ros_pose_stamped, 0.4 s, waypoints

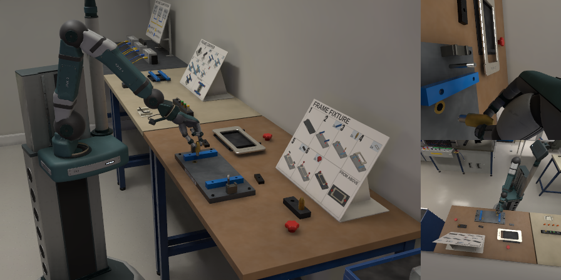R 328 390 102, 59 6 -81, -10 100 0, 5, tips 16 33 124, 16 60 125, 7 45 63. Base. Camera 1743 -551 807, -76 54 -38, 58 81 0
pose: {position: {x: 0.3279, y: 0.3903, z: 0.1021}, orientation: {x: -0.048, y: 0.949, z: 0.013, w: 0.311}}
gripper: {position: 0.0049}
thumb: {thumb_x: 0.0156, thumb_y: 0.0328, thumb_z: 0.1240}
index: {index_x: 0.0159, index_y: 0.0605, index_z: 0.1252}
middle: {middle_x: 0.0067, middle_y: 0.0450, middle_z: 0.0628}
base: {forward: 0.0000, left: 0.0000, turn_left: 0.000}

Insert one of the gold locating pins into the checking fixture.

pose: {position: {x: 0.3286, y: 0.3903, z: 0.1020}, orientation: {x: -0.047, y: 0.949, z: 0.013, w: 0.311}}
gripper: {position: 0.0000}
thumb: {thumb_x: 0.0173, thumb_y: 0.0495, thumb_z: 0.1184}
index: {index_x: 0.0188, index_y: 0.0433, index_z: 0.1188}
middle: {middle_x: 0.0066, middle_y: 0.0445, middle_z: 0.0632}
base: {forward: -0.0203, left: 0.0001, turn_left: 0.005}
